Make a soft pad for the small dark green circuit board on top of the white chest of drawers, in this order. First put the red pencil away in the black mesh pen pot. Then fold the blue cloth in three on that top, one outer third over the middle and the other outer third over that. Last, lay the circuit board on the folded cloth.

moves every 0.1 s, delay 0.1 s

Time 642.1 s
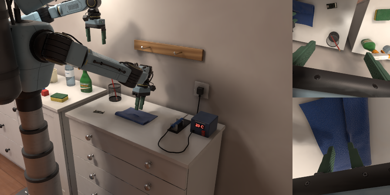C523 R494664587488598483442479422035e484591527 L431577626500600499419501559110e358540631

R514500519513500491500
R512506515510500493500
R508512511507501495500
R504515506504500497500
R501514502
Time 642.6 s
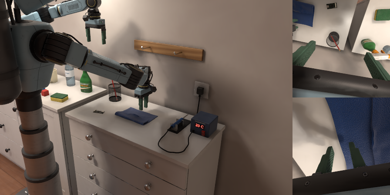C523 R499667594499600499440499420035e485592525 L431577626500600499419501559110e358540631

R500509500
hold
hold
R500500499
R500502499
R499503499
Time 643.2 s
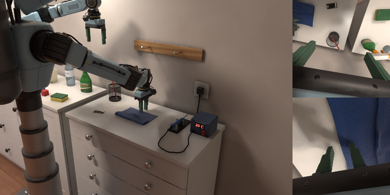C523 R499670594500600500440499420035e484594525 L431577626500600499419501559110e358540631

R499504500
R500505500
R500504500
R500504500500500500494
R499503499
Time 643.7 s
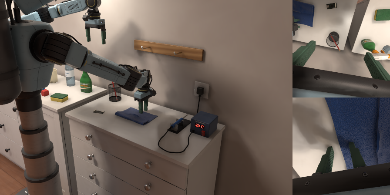C523 R499672594500600499440499420034e483594526 L431576626500600499419501559110e358540631

R498503497500500500487
R498503496
R498503496500500500493
R497503495
R497503495500501500495
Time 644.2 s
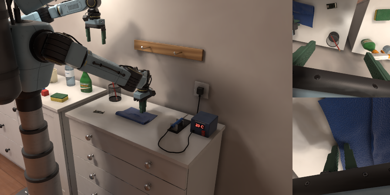C523 R498671593500600499440499420014e484594524 L431577626500600499419501559110e358540631

R497503495
R497503496500500500495
R497503496
R498504496
R498503496
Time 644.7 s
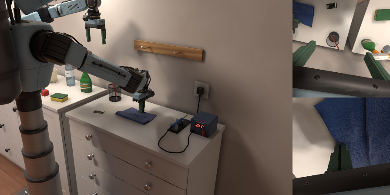C523 R497671591500600500440500420003e485595522 L431577626500600499419501559110e358540631

R499503497
hold
hold
R498493496
R496482494500499499500
R493476490503499497500
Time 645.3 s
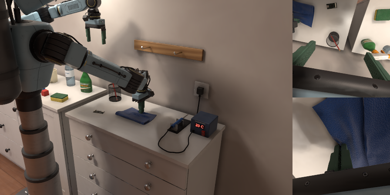C523 R496669590500600500440500420003e487594518 L431577626500600499419501559110e358540631

R489476485505500496500
R486481480507500495500
R485488478509500494500
R484498477510500493500
R484506478510500493500
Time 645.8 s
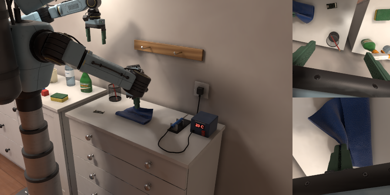C523 R489659581510599513441516421003e494593499 L431577626500600499419501559110e358540631

R486511481510500493500
R490512486509500494500
R493511490507500495500
R495509493505500496510
R497505497503500498509
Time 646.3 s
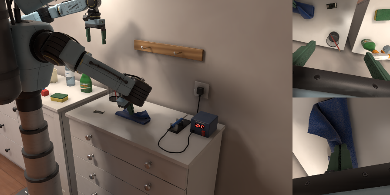C523 R483665572521594528444535425003e493597487 L431577626500600499419501559110e358540631

hold
R500500500
R500500500500500500512
R499500498
R498500497
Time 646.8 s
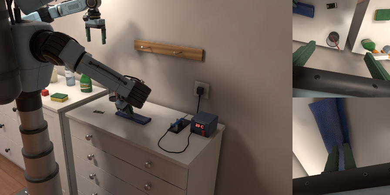C523 R482665572522593530445537425012e492597487 L431577626500600499419501559110e358540631

hold
hold
hold
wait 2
R496495494500500500503
R490491490500499500507
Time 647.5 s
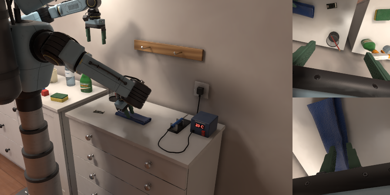C523 R481664570522593530445537425027e493596485 L431577626500600499419501559110e358540631

R480491497497497501500
R471493508494495503505
R464494519492493504500
R461496523491491504504
R459496524491490504500e488506546
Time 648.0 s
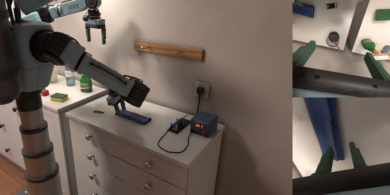C523 R467661574516596523450528418040e491598493 L431577626500600499419501559110e358540631

R459496524491491504505
R460495525491491505500
R460496524490491505504
R460497524491491504500
R462500522492491504500
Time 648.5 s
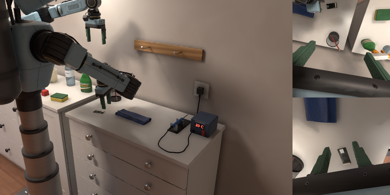C523 R443659589504600506466507406049e479601523 L431577626500600499419501559110e358540631

R473511516494493503500
R486521509497497502500
R495524503499499501500
R499520501
R500512500
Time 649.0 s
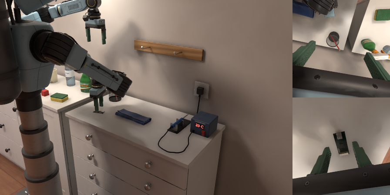C523 R435667594500600499472499404049e472604530 L431577626500600499419501559110e358540631

hold
hold
hold
R500501501
R500503501
R500505501
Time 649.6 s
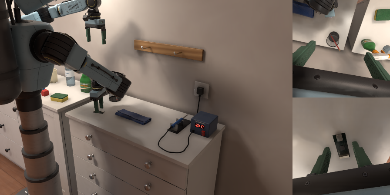C523 R435670594500600500472500404049e471605530 L431577626500600499419501559110e358540631

R500506502
R500506502
R500505501
R500505500
R500506500
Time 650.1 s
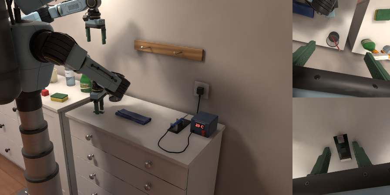C523 R435672595500600500472500404049e469606531 L431577626500600499419501559110e358540631

R500500500
hold
hold
hold
hold
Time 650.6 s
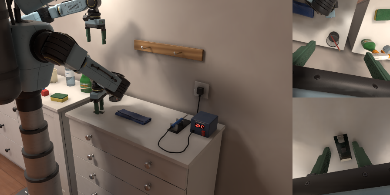C523 R435672595500600500472500404049e469606531 L431577626500600499419501559110e358540631

hold
R500500500500500500497
hold
R500500500500500500497
hold
R500500500500500500497
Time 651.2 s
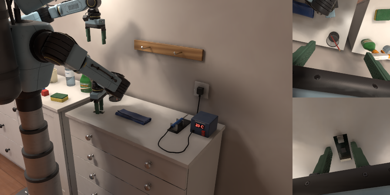C523 R435672595500600500472500404043e469606530 L431577626500600499419501559110e358540631

hold
R500500500500500500497
hold
R500500500500500500497
hold
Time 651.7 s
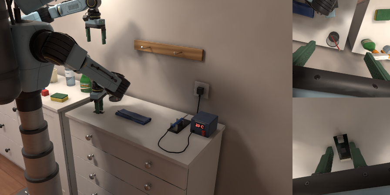C523 R435672595500600500472500404034e469606530 L431577626500600499419501559110e358540631

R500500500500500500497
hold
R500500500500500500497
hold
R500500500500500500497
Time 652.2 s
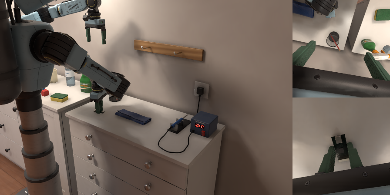C523 R435672595500600500472500404027e469606530 L431577626500600499419501559110e358540631

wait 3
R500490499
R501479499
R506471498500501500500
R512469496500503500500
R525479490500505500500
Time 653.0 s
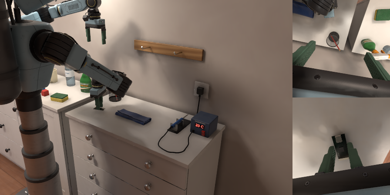C523 R436662594500600500471500404025e474602529 L431577626500600499419501559110e358540631

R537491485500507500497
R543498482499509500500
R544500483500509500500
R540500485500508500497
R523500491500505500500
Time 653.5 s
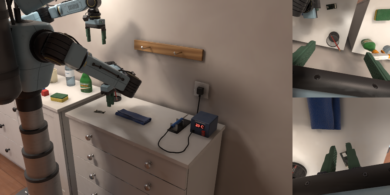C523 R455658587500600500459500409022e483599518 L431577626500600499419501559110e358540631

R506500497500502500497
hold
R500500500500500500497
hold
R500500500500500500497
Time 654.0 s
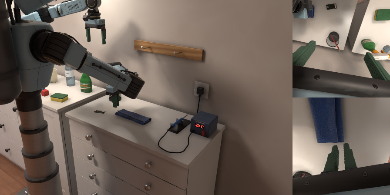C523 R461658584500600500454500411013e486599514 L431577626500600499419501559110e358540631

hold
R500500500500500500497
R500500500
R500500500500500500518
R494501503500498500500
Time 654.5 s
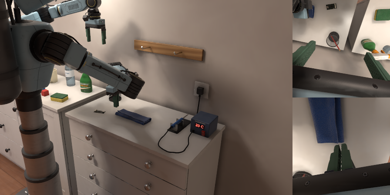C523 R461658584500600500454500411004e486599514 L431577626500600499419501559110e358540631

R485501507500496500530
R475502511500494500500
R467503514500493500513
R461503517500491500500
R459503518500490500505
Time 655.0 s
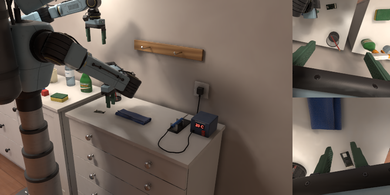C523 R449659590500600500464500407045e479601524 L431577626500600499419501559110e359540631

R466508515500492500500
R477515510500495500500
R488519505
R496519502
R499514500
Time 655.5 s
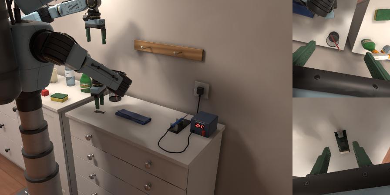C523 R435666596500600500474500404050e470604531 L431577626500600499419501559110e358540631

hold
hold
hold
R501501500
R501504500
R500506500
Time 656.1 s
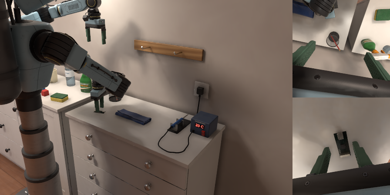C523 R435669596500600500474500404050e470605531 L431577626500600499419501559110e358540631

R499506500500499500500
R500505500
R500505500
R500506500
R500506500
